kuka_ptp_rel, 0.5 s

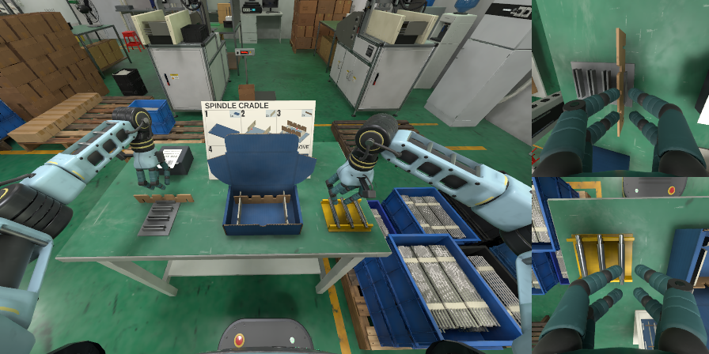R joints 71 56 -68 109 -98 99 140, 457 -235 117, 0 0 -100, -1 100 0, 16, tips 19 -5 130, 19 27 131, -19 27 131, -19 -5 129. L joints 73 44 -67 59 -103 108 14, 527 367 87, -26 0 -96, 96 1 -26, 10, tips 18 18 132, 19 -8 129, -19 -8 129, -19 21 130. Torso joints 651. Base. Head 0 47. Camera 134 0 551, 68 0 -73, 0 -100 0

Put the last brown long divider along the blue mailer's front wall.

R: GRIP(16.3)
L: GRIP(3.8)
L: SET_thumb({thumb_x 0.0, thumb_y -11.9, thumb_z -2.9})
L: SET_index({index_x 0.0, index_y -6.2, index_z 1.5})
L: SET_middle({middle_x 0.0, middle_y -5.8, middle_z 1.5})
L: SET_ring({ring_x 0.0, ring_y -6.6, ring_z -0.9})
